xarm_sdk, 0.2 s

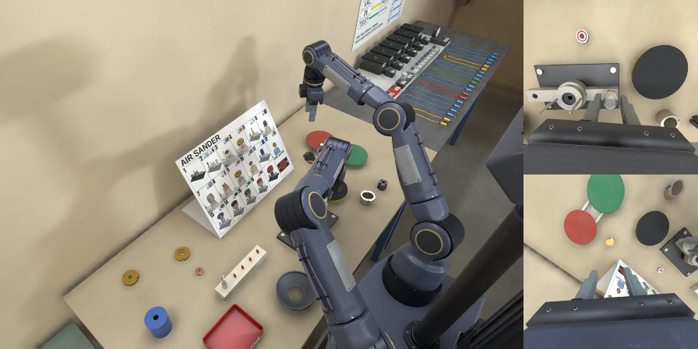R 597 -377 241, 0 0 -100, -72 70 0, 48. L 403 -195 83, 4 0 -100, -12 -99 -1, 34. Base. Camera 89 508 969, 44 -54 -72, -77 -63 -1
right.set_servo_cartesian([597.1, -377.4, 241.0, -179.8, -0.2, -134.1])
right.set_gripper_position(368)
left.set_servo_cartesian([403.1, -195.2, 83.1, -179.5, -2.3, -6.7])
left.set_gripper_position(261)
base.move(0.0, 0.0, 0.0)

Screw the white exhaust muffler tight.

right.set_servo_cartesian([597.2, -377.5, 241.0, -179.8, -0.2, -134.1])
left.set_servo_cartesian([403.4, -195.0, 83.0, -180.8, -2.2, 23.0])
